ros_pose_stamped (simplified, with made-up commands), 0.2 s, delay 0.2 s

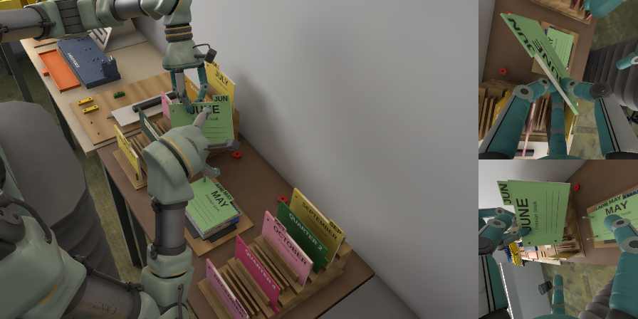R 436 -13 269, 51 60 -62, -61 -25 -75, 137, tips 0 -77 146, 66 38 147, -66 38 147. L 493 96 275, -11 -44 -89, -68 -62 39, 0, tips 0 12 146, 5 -4 145, -5 -4 145. Base. Camera 137 -542 870, 43 53 -73, 81 -58 5
right_pose: {position: {x: 0.4359, y: -0.0130, z: 0.2692}, orientation: {x: -0.787, y: 0.436, z: -0.087, w: 0.428}}
right_gripper: {position: 0.1370}
right_thumb: {thumb_x: 0.0000, thumb_y: -0.0769, thumb_z: 0.1464}
right_index: {index_x: 0.0659, index_y: 0.0380, index_z: 0.1465}
right_middle: {middle_x: -0.0663, middle_y: 0.0382, middle_z: 0.1466}
left_pose: {position: {x: 0.4928, y: 0.0955, z: 0.2750}, orientation: {x: 0.899, y: -0.372, z: 0.034, w: 0.229}}
left_gripper: {position: 0.0004}
left_thumb: {thumb_x: 0.0000, thumb_y: 0.0121, thumb_z: 0.1457}
left_index: {index_x: 0.0051, index_y: -0.0037, index_z: 0.1452}
left_middle: {middle_x: -0.0049, middle_y: -0.0037, middle_z: 0.1453}
base: {forward: 0.0000, left: 0.0000, turn_left: 0.000}

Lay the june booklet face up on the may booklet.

right_pose: {position: {x: 0.4583, y: 0.0193, z: 0.2459}, orientation: {x: -0.801, y: 0.359, z: -0.100, w: 0.469}}
right_gripper: {position: 0.1374}
right_thumb: {thumb_x: 0.0000, thumb_y: -0.0778, thumb_z: 0.1463}
right_index: {index_x: 0.0662, index_y: 0.0382, index_z: 0.1464}
right_middle: {middle_x: -0.0668, middle_y: 0.0380, middle_z: 0.1462}
left_pose: {position: {x: 0.4797, y: 0.0796, z: 0.2611}, orientation: {x: 0.918, y: -0.259, z: 0.037, w: 0.297}}
left_gripper: {position: 0.0273}
left_thumb: {thumb_x: 0.0000, thumb_y: -0.0122, thumb_z: 0.1305}
left_index: {index_x: -0.0229, index_y: 0.0131, index_z: 0.1192}
left_middle: {middle_x: 0.0231, middle_y: 0.0132, middle_z: 0.1193}
base: {forward: 0.0002, left: -0.0002, turn_left: 0.000}
